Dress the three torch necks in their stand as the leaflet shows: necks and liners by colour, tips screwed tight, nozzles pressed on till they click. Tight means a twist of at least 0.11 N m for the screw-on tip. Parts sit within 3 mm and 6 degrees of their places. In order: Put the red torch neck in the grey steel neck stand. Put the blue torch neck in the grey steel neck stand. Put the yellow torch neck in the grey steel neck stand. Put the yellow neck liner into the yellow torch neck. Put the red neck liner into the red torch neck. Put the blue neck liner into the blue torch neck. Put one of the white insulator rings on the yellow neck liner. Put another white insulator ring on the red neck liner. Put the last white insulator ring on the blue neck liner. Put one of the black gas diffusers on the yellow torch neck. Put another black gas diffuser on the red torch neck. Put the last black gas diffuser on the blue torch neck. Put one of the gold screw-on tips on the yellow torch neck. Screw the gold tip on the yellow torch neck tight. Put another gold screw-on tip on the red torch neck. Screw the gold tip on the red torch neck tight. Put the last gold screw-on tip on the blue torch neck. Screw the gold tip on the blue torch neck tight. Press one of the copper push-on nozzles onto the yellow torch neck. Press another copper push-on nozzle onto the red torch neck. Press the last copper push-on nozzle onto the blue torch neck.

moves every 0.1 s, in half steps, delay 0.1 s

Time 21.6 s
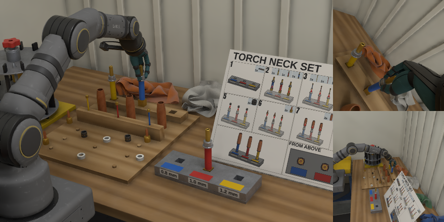C526 R475657648500600500534500594014t511529605i519556606m503555606e442592549

R537414396
R541428380
R545444371
R545456365500502500500
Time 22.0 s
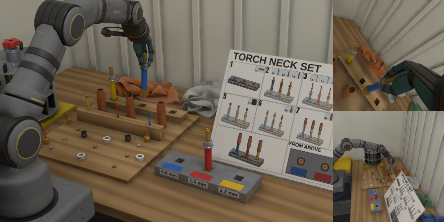C526 R480645633500600500535500594014t511529605i519556606m503555606e442579535

R546470360
R548482360
R548496360498502501500
R548508360
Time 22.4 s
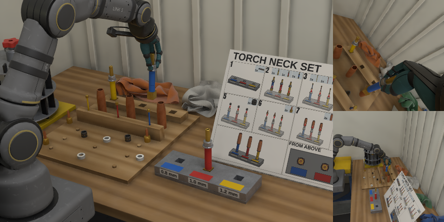C526 R487640612500600501536499593014t511529605i519556606m503555606e440571521

R548522360498504501500
R547532362
R546544367
R545552371
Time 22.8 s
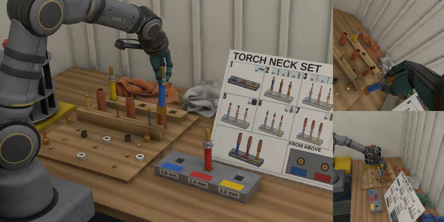C526 R494643591500600501537500593014t511529605i519556606m503555606e437568512

R541560379
R538564390498502501500
R531558410
R523548433
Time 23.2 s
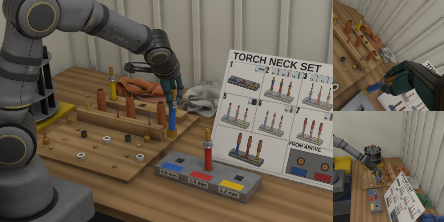C526 R500652573500600500538500593014t511529605i519556606m503555606e438567507

R513532459
hold
hold
hold
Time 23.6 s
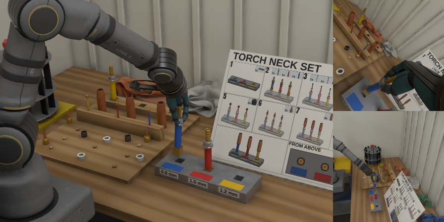C526 R502658566500600500538500592014t510529605i519556606m503555606e440568506

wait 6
R501500502
hold
hold
hold
hold
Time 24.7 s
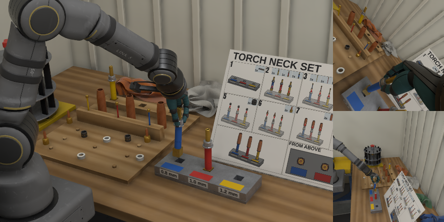C526 R502658566500600500538500592014t510529605i519556606m503555606e440568506

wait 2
R500498500501502498500
R499500498503508495500
R497500497504514493500
R496502495506516490500
R496504495504516491500
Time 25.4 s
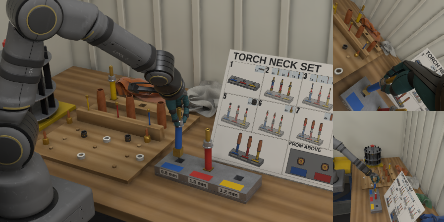C526 R502658566502600501542498591014t510529605i519556606m503555606e439567506

R499508496
R499512498
R500514500
R500516500
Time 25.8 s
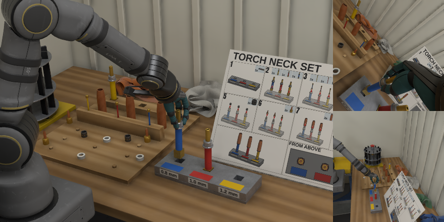C526 R502660566506600502547495588014t510529605i519556606m503555606e438567506

R500514500
R500516500
R500516500
R500516500
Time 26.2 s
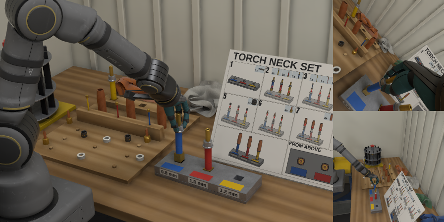C526 R502662566506600502547495588014t510529605i519556606m503555606e439567506

R500514500
R500514500
R500514500
R501514502
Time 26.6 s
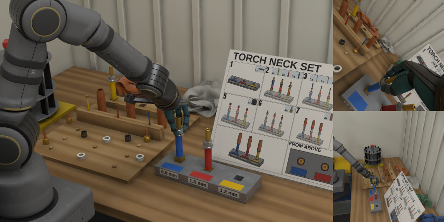C526 R502665566506600502547495588014t510529605i519556606m503555606e441568505

R501514502
R500512500e516504491
hold
R502502499
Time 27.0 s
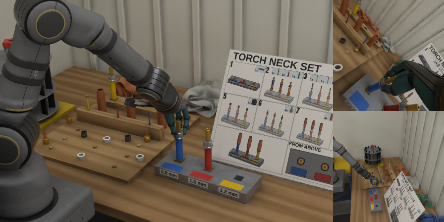C526 R502667566506600502547495588014t510529605i519556606m503555606e444569504

hold
hold
hold
R500500500t501510497i499495499m500495498
R500496500t500503499i500498499m500498499
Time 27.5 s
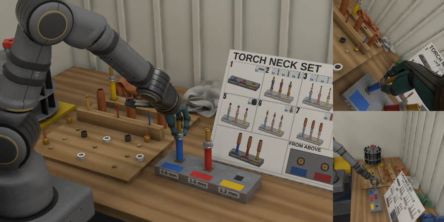C526 R502667566506600502547495588014t510529605i519556606m503555606e444569504

R500484500t500499500i500501500m500501500
R499464502t500499500i500501500
R495440512t500498500i500502500m500502500
R487424527t500498500i500502500m500503500
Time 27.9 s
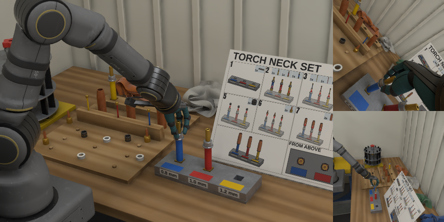C526 R502664566506600502547495588017t510527605i519557606m503556606e440568505

R469432561500498500500t501492500i500505500m500506500
R452448590t502489499i499508499m500508499
R439468617499496502500i499505499m500505499
R432478629i499501500
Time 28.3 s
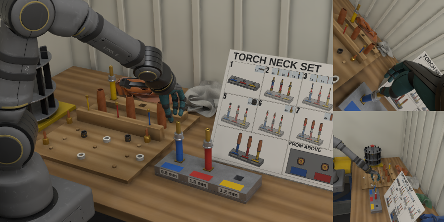C526 R497655575506600502546495589031t512519605i518563605m503562606e434566508

R429486634501496502500t501498500m501500500
R430488636501496502500
R430492636501494502500i500499500
R430494636501492502500m500499500
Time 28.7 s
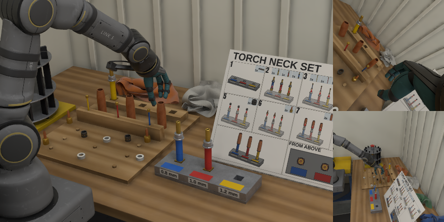C526 R487652594505600502544497590035t513516604i518563606m504563605e435568516

R427496634501492502500
R427496634501492504500
R427496634499492504500
R429496634499492504500
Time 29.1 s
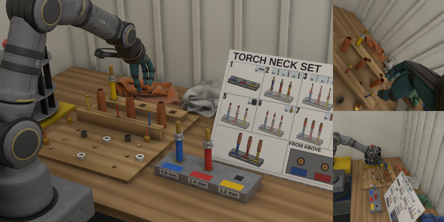C526 R476652615503600501540498591034t513516604i518563606m504563605e435572528

R429498634
R429498634501494502500
R429498634501494502500
R429498632
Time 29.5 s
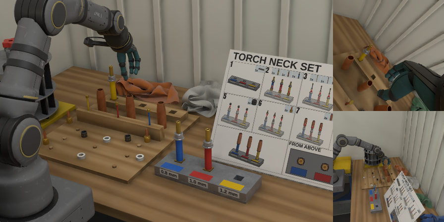C526 R465651635501600500537500593034t513516604i518563606m504562605e434580541

R432500627501496502500
R436500622
R446500602502496501500
R457500578
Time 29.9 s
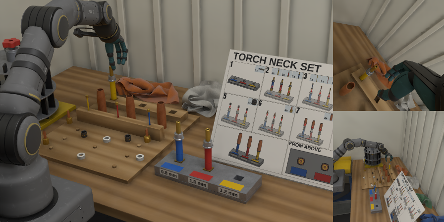C526 R454651655500600499535501594034t513516604i518563606m504562605e431595555

R474498547
R488498524
hold
R501498502500500500500
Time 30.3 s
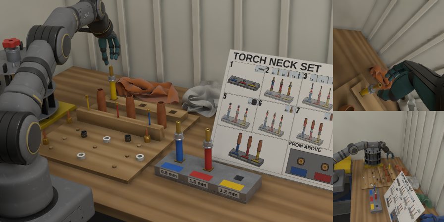C526 R450651663500600500534500594034t513516604i518563606m504562605e430603560

R502498499
hold
hold
hold
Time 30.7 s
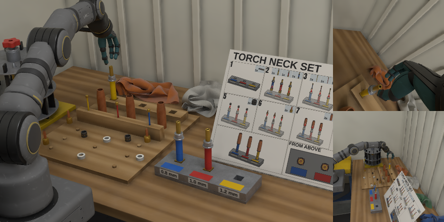C526 R450651663500600500534500594034t513516604i518563606m504562605e430604560

hold
hold
hold
R503498497
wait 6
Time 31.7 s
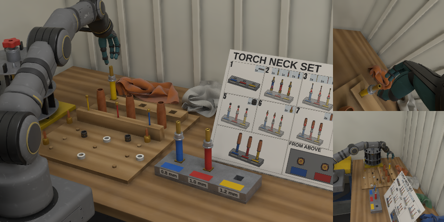C526 R450651663500600500534500594034t513516604i518563606m504562605e430603560

hold
R499522498
R499546498
R499568498
R502574499
R502566499
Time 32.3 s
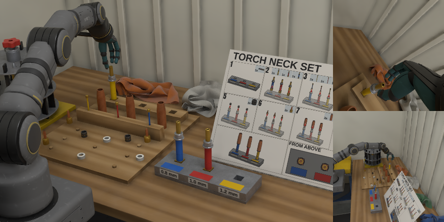C526 R450658663500600500534500594034t513516604i518563606m504562605e430604560

R502554499
hold
hold
hold
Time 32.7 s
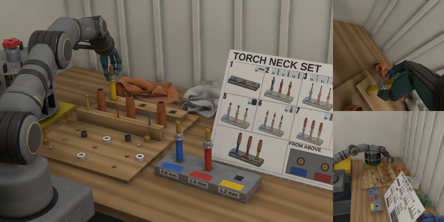C526 R450665663500600500534500594034t513516604i518563606m504562605e430606561

R501502498
hold
hold
hold
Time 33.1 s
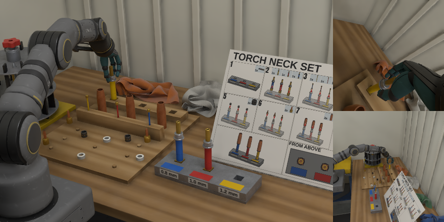C526 R450666663500600500534500594034t513516604i518563606m504562605e430606561

Rt501506500i500494500m500495500
Rt500508501i501496501m499496501
Rt500508500i501495500m499494500
Rt500509500i501494499m500494499
Rt501510499i500493499m500493498
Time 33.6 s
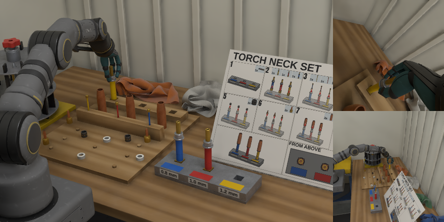C526 R450666663500600500534500594024t513522605i518559606m503558606e430606561

Rt502510499i500494499m501493498
Rt502512497i499494499m500494498
Rt501513497i499493499
Rt500513496m500494498
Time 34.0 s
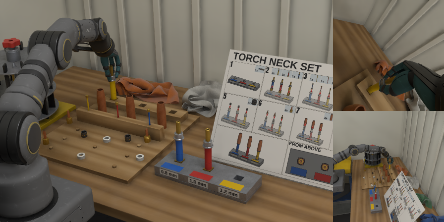C526 R450666663500600500534500594015t514527605i519555606m503554605e430606561

Rt499514496
Rt499514496
Rt499513496
hold
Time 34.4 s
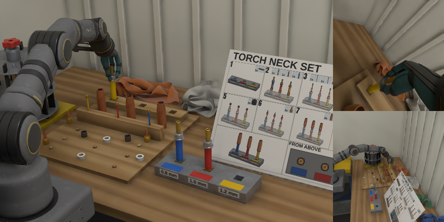C526 R450666663500600500534500594014t512527605i519555606m503554605e430606561

hold
R500484500
R502464499
R507432494
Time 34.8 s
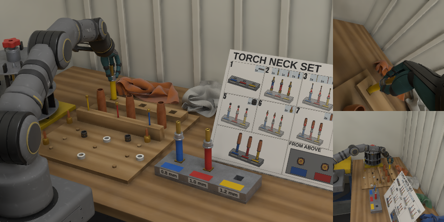C526 R450666663500600500534500594015t512528605i519555606m502554605e430606561

R514404482
R530390458
R548390435
R563398414
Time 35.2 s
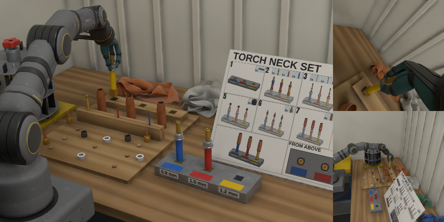C526 R451655661500600500534500594014t511528605i519555607m503553605e430600558

R572408401500502500500
R578418393
R581426388
R584434385
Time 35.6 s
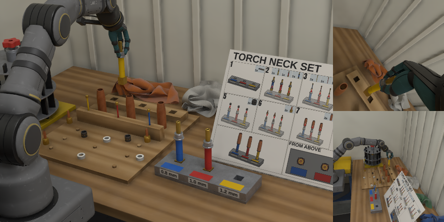C526 R463639646500600501535499594014t511528605i519555607m503553605e435582543

R586442383
R587450380
R587456380498502501500
R589462380
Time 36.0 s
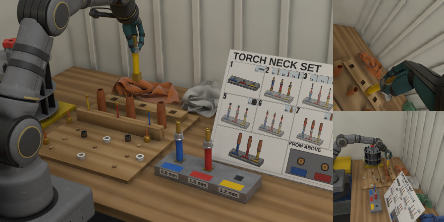C526 R476630628500600501535499594014t511528605i519555607m503553605e437573530

R589468380
R590474377
R590480377
R590486375
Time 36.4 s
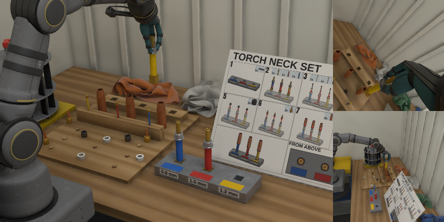C526 R489626610500600500536500593014t511528605i519555607m503553605e437569520

R592494377500502500500
R592500377
R592508377
R590514377498502501500
